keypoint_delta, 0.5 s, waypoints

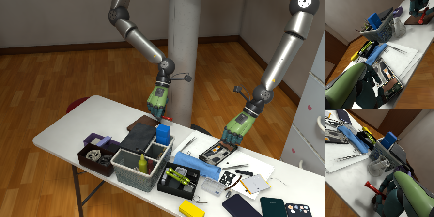R -1 769 984, -2 100 -5, -31 -5 -95, 0, tips 18 35 106, 19 55 108, 6 45 63, -10 43 56, -22 42 51. L 272 772 843, -2 100 1, 81 1 58, 4, tips 18 -33 107, 18 -61 108, 6 -43 74, -10 -40 66, -21 -39 60. Camera 811, 1 59 81, 100 -1 0

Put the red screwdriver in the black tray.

R557515472497500496508501503t501506498i501494497m500500500r500500500l501499501 L500500500496500497504500503t500499499i500500500m500500500l500500500
